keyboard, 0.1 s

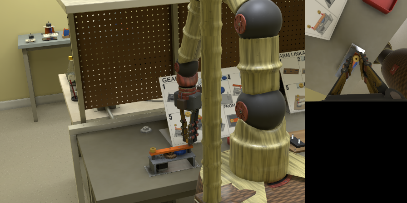R 100 672 1388, 0 100 -1, 77 -1 -64, 20. Base. Camera 783, -2 35 94, 100 5 0

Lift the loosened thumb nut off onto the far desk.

> q13 x9
